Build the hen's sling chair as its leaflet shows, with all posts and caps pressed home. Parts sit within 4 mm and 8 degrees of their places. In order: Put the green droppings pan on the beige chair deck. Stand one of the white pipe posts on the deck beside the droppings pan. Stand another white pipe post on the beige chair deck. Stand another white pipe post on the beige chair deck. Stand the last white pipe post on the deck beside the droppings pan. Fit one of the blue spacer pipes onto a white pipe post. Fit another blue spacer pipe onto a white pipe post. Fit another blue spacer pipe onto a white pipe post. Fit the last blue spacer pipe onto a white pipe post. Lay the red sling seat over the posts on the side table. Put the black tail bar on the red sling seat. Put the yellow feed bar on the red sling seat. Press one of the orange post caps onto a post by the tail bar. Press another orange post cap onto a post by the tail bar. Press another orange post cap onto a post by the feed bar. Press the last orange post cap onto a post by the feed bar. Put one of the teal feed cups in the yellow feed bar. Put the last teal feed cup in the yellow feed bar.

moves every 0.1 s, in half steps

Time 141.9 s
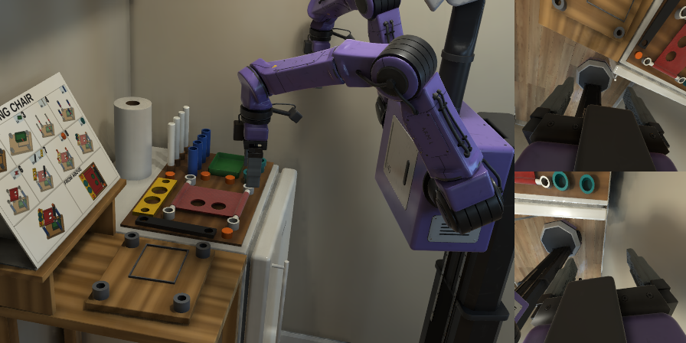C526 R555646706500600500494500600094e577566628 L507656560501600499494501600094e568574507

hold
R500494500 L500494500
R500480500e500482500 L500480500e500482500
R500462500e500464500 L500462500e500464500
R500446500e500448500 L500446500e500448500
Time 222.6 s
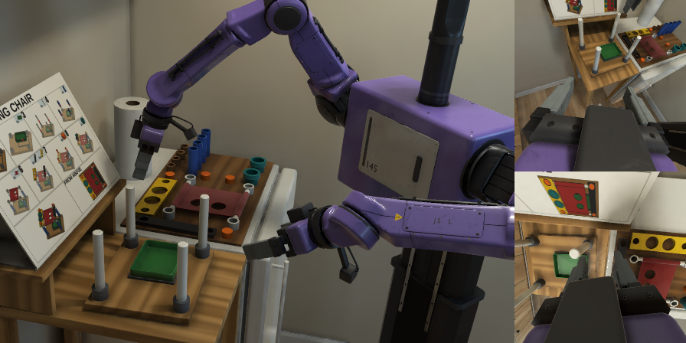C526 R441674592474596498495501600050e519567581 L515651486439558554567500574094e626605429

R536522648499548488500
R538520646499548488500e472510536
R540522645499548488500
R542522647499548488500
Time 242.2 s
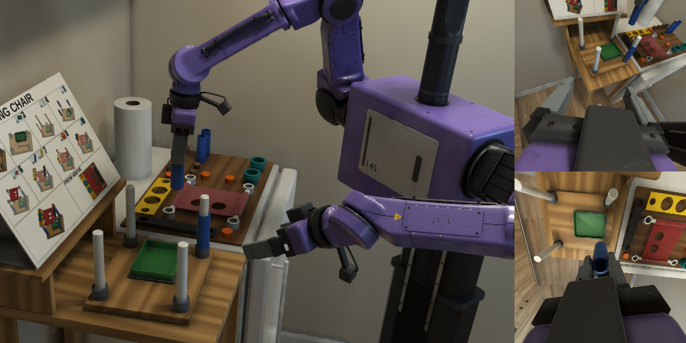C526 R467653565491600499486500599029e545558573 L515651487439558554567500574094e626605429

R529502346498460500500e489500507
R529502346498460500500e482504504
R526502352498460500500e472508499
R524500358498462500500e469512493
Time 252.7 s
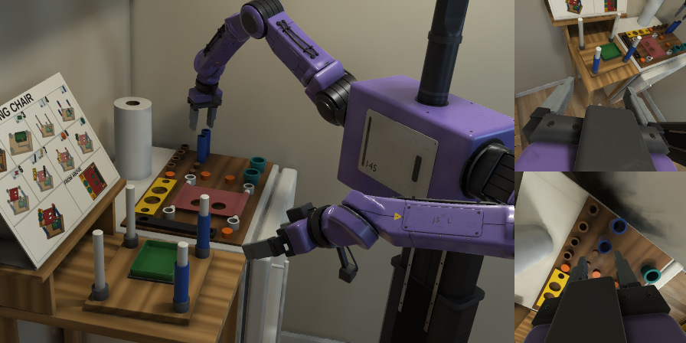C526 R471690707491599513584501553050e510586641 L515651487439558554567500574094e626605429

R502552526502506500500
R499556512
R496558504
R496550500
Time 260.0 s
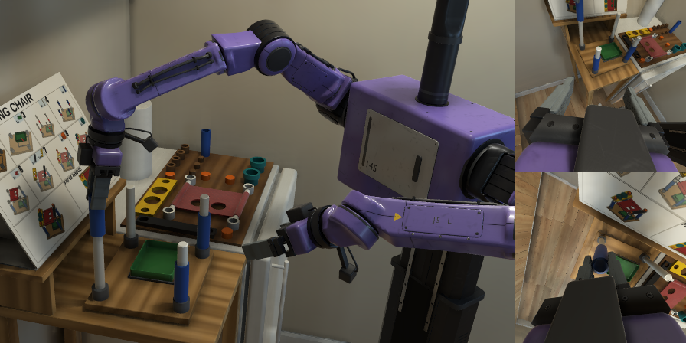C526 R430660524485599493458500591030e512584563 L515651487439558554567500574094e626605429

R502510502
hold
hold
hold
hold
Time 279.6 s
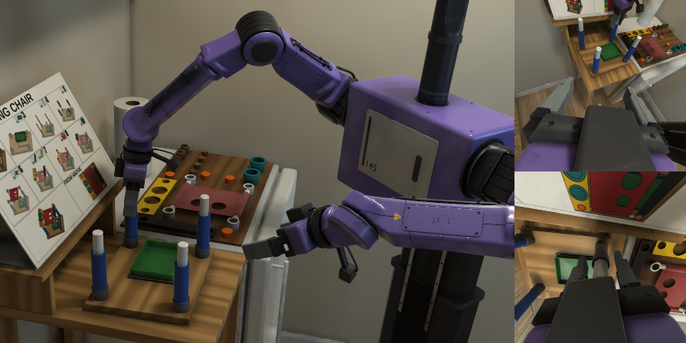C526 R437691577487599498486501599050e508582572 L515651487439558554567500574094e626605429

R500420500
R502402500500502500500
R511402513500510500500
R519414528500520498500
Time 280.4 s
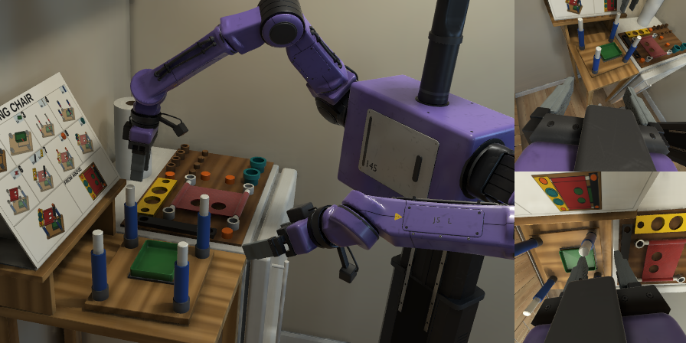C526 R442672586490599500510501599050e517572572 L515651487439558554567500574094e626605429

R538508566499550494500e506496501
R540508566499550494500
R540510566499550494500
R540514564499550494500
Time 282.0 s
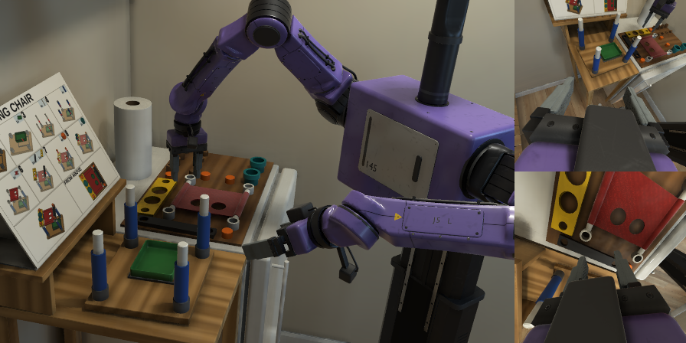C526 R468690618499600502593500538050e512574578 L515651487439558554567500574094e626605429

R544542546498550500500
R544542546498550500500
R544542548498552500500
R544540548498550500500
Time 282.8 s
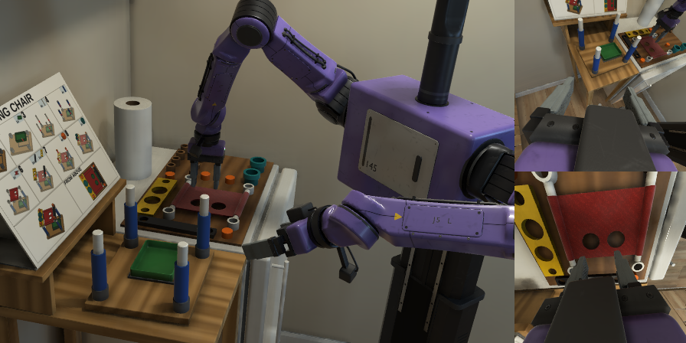C526 R480702632499600500599501489050e504578589 L515651487439558554567500574094e626605429

R516544522500520500500
R509546515500514500500
R505546509
R504546504
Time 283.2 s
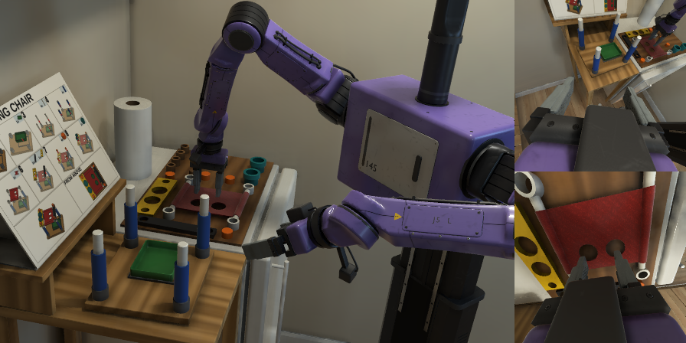C526 R482710634500600500598500481050e500582594 L515651487439558554567500574094e626605429

R504540502
R502532498
R500520500
hold
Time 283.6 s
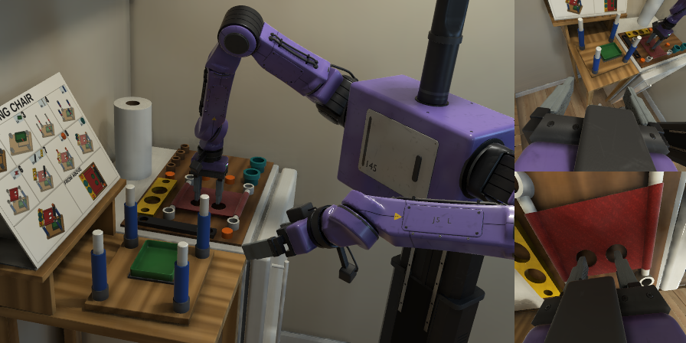C526 R482715634500600500598500481050e498585598 L515651487439558554567500574094e626605429

hold
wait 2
R500504500
R500508500
R500514498
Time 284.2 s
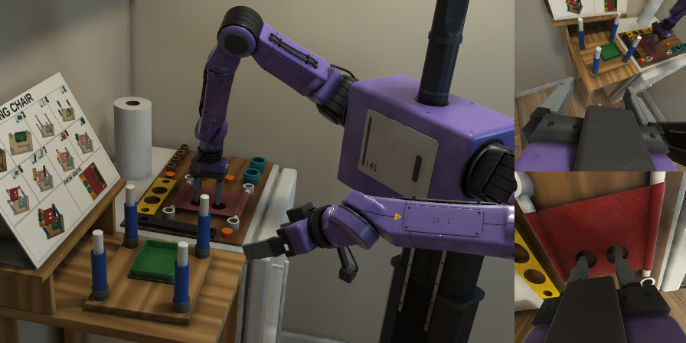C526 R482715634499600500598501481050e497586598 L515651487439558554567500574094e626605429

R502518498
R502520498
R502522498
R502520498
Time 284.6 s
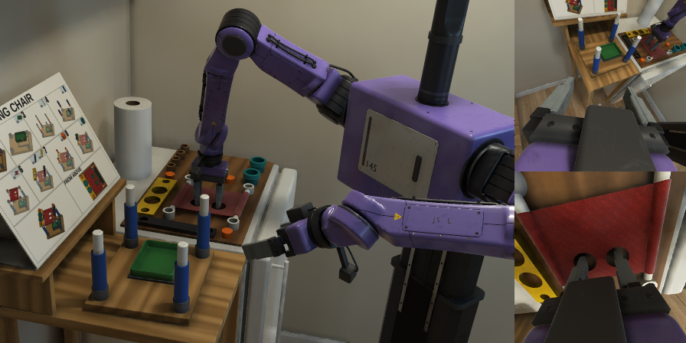C526 R482718634500600500598500481050e496588600 L515651487439558554567500574094e626605429

R502516500
R502510500
hold
hold
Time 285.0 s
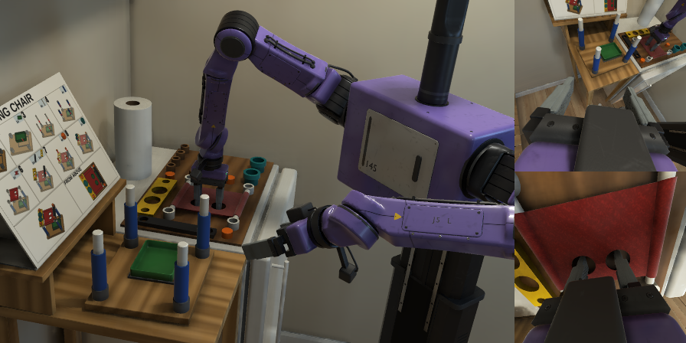C526 R483720634500600500598500481050e495589601 L515651487439558554567500574094e626605429

hold
R500500500500500500460
R500500500500500500460
R500500500500500500462
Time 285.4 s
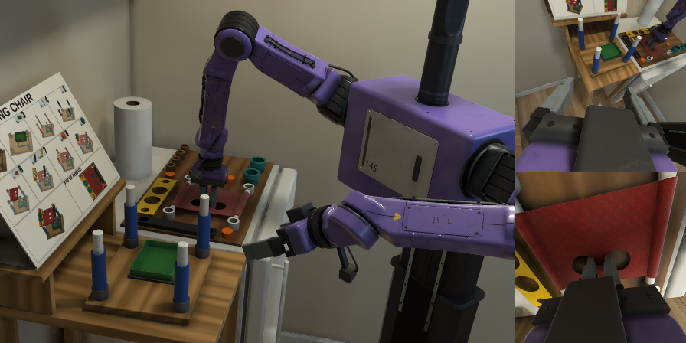C526 R483720634499600500598501481017e495589602 L515651487439558554567500574094e626605429

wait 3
R500494500
R500486500
R500474500
R500460500
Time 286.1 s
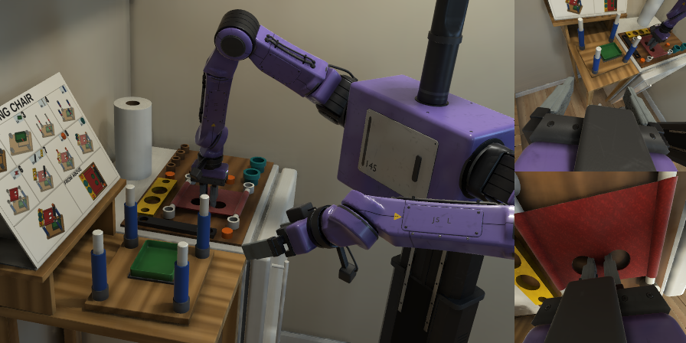C526 R483719634499600500598501481017e496588601 L515651487439558554567500574094e626605429

R500452500e519472468
R502448500e521470466
R502456500e517478469
R500468500
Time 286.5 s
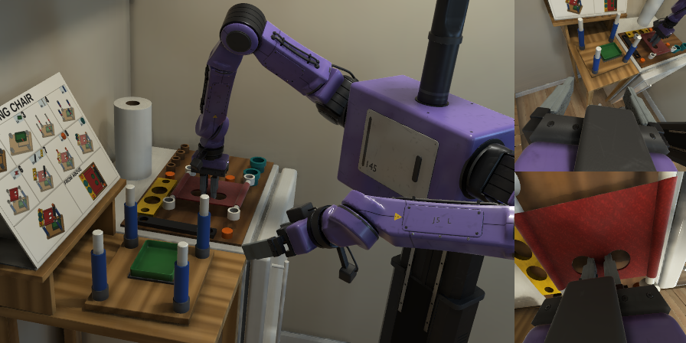C526 R483712634499600500598501481017e499583596 L515651487439558554567500574094e626605429

R500482500
hold
hold
hold
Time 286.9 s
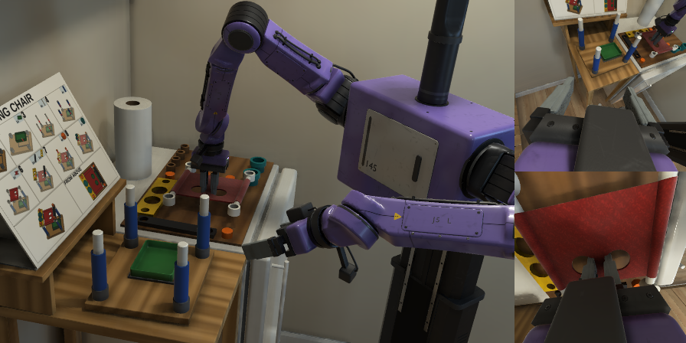C526 R483709634499600500598500481017e500582595 L515651487439558554567500574094e626605429

R500494498500498500500
R500490498500494500500
R500478498500488500500
R500470498500482500500
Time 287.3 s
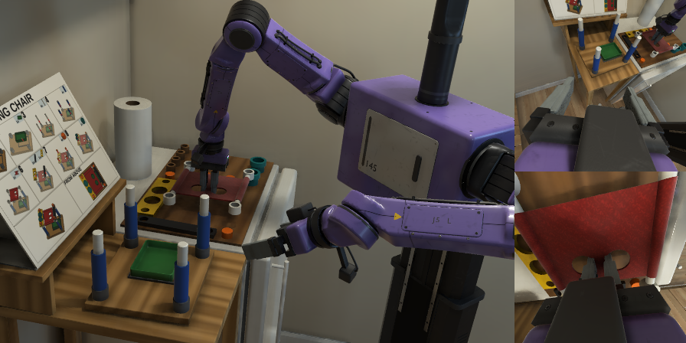C526 R483708633499600500599501484017e500582594 L515651487439558554567500574094e626605429

R496458496500474500500
R495448493500466500500
R493438491500458500500
R493432491500454500500
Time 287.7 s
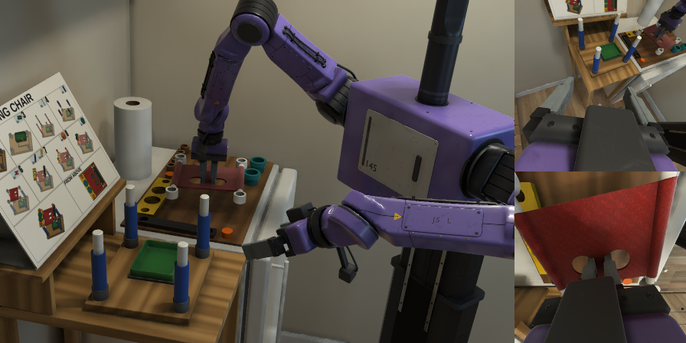C526 R482700633499600500600501502017e504577591 L515651487439558554567500574094e626605429

R495428491500450498500
R497428494500450498500
R495428493500450500500e545466470
R495428493500450500500
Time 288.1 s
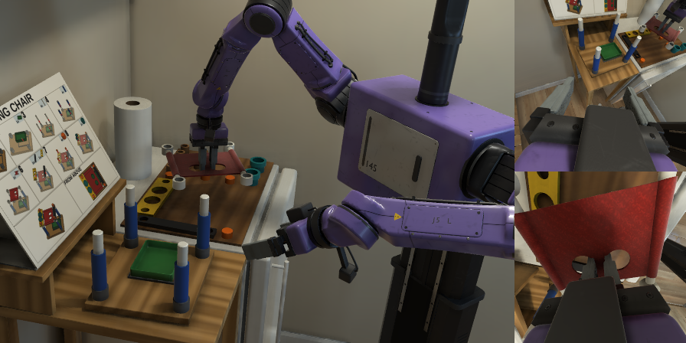C526 R481689631500600499596501529017e511571588 L515651487439558554567500574094e626605429

R493428493500450500500
R495430493500450500500
R494430495502450500500
R492432497502450500500
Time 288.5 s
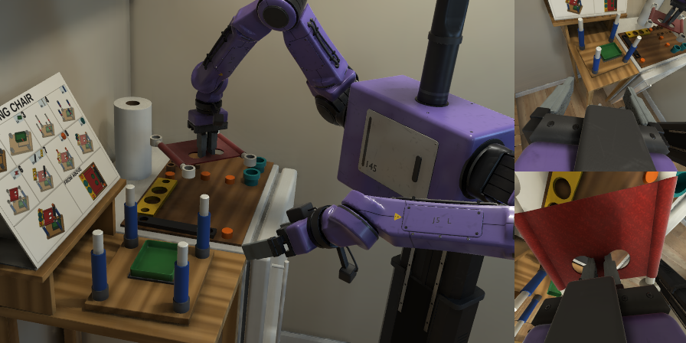C526 R479678630500600499584501554017e518566584 L515651487439558554567500574094e626605429

R491436493500448500500
R489444485500450498500
R488456475500450500500
R488468463500450500500
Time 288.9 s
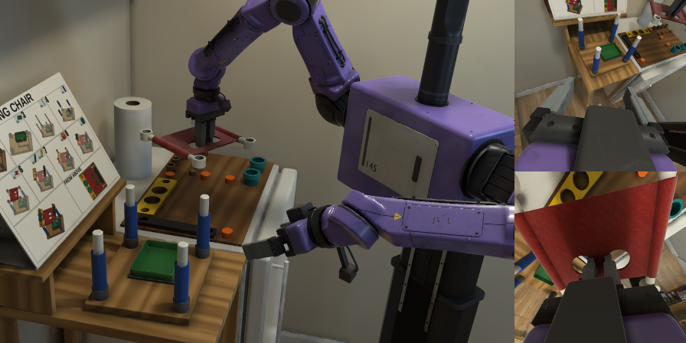C526 R478670628500600500567500575017e525562583 L515651487439558554567500574094e626605429

R486480452500450500500
R485488444500450500500e520494484
R486494440500450500500e518496482
R484496436500448500500e516498481
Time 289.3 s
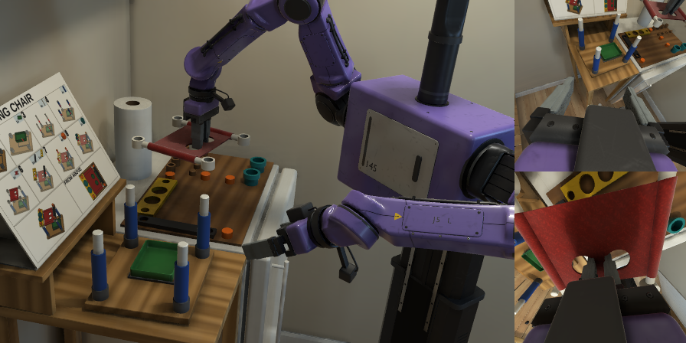C526 R475668620500600500544500590017e528561581 L515651487439558554567500574094e626605429

R484496436500448500500
R484498438500450500500
R483498442500450500500
R481502442498450500500
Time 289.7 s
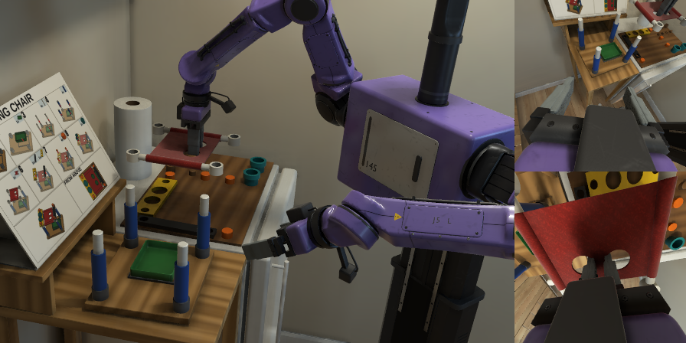C526 R472668610501600500518500598017e531560579 L515651487439558554567500574094e626605429

R481502442498450500500
R482502440498450500500
R482502438500450500500
R482500436500450502500
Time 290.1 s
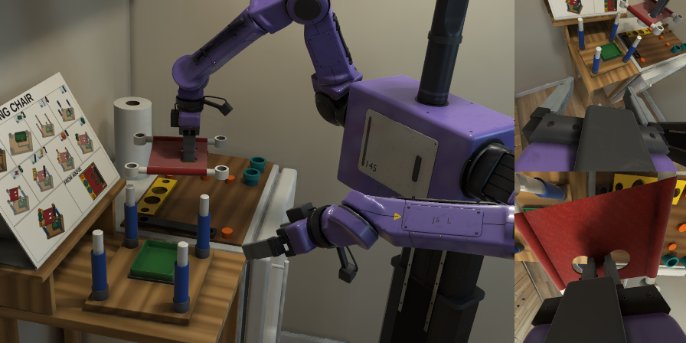C526 R469668601501600500491500600017e531560579 L515651487439558554567500574094e626605429

R484498436500448500500e503504490
R484498438500448500500e503504490
R482496438500448500500e499504492
R480498438500450500500e497504494
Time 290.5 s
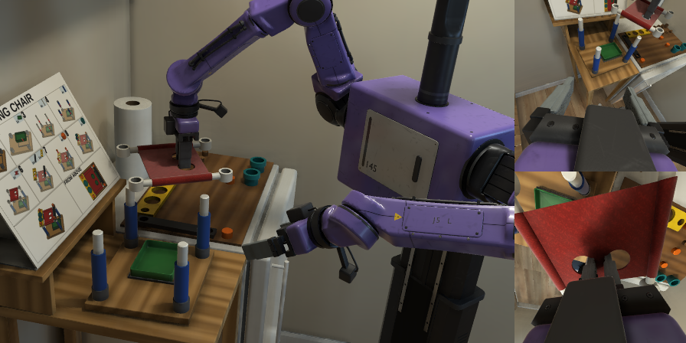C526 R467668591501600501464500593017e531561577 L515651487439558554567500574094e626605429

R478496438498450500500e494504495
R480496436498450500500
R482496436498450500500
R484498434500450502500
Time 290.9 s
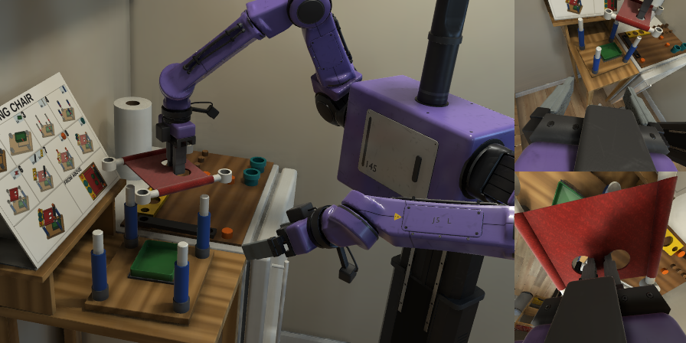C526 R463668581501600500440501580017e530562576 L515651487439558554567500574094e626605429

R486498434500450502500
R484498434500450502500
R486500434498450500500
R486502436498450500500
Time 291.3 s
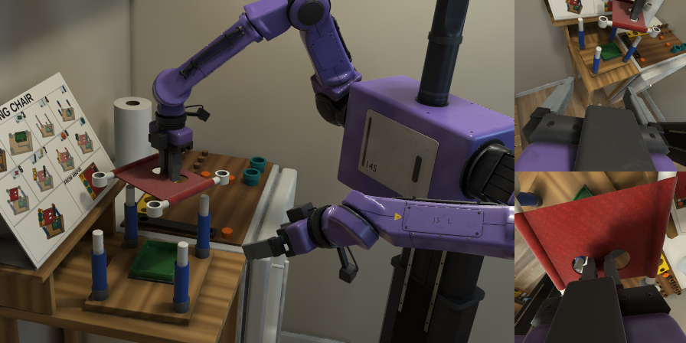C526 R461668571501600501421500561017e529563576 L515651487439558554567500574094e626605429

R486502436498450500500
R484500438500450500500
R484498438500450500500
R483498442500452500500
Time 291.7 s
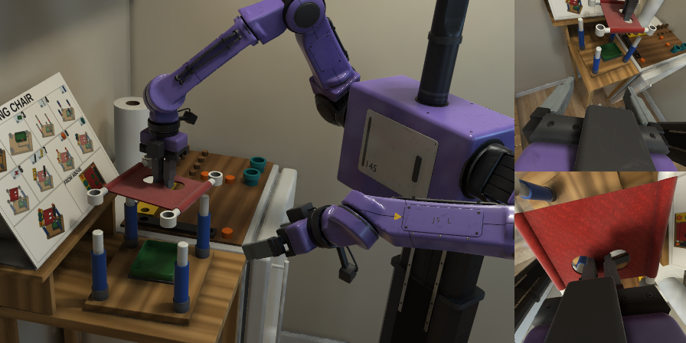C526 R459668561501600501407501538017e527564575 L515651487439558554567500574094e626605429

R487500449500456500500e487512491
R488502455498464500500e487512489
R491508465498472500500e489512489
R493514473498480502500e487512493
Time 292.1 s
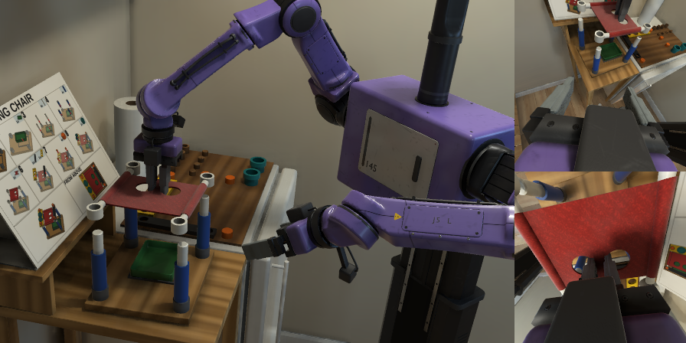C526 R457669554501600501402501519017e524566573 L515651487439558554567500574094e626605429

R496522484
R497526492500492502500
R500526498500496500500
R500522500
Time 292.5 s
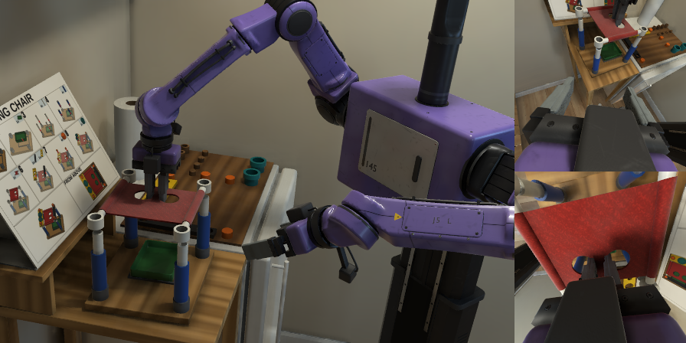C526 R456672552500600501401500514017e522568572 L515651487439558554567500574094e626605429

R500514502
hold
hold
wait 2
R502502500
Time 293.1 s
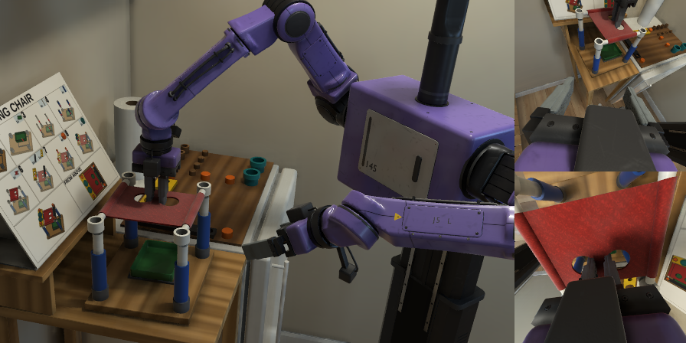C526 R456674553501600501401500514017e521569572 L515651487439558554567500574094e626605429

R504504500
R506504501498500500500
R506504501
hold
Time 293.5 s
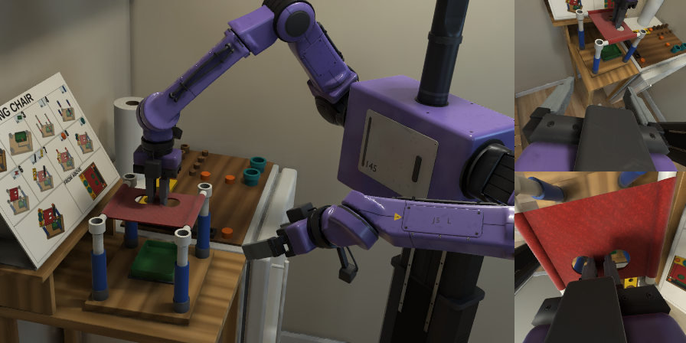C526 R457675553501600500401501514017e521569572 L515651487439558554567500574094e626605429

hold
hold
R500502502
R500504502
R500506502
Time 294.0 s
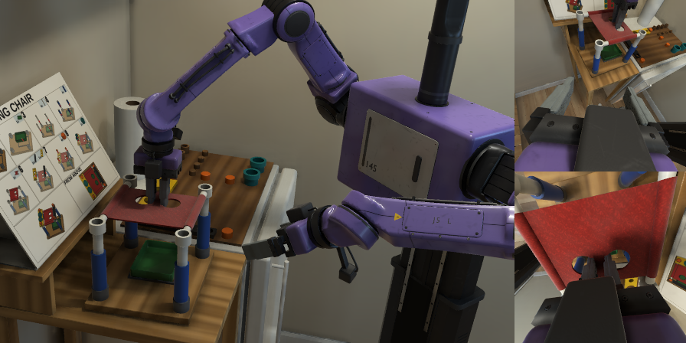C526 R457675553501600500401501514017e521569573 L515651487439558554567500574094e626605429

R500508502
R500508500
R500508500
R500508500
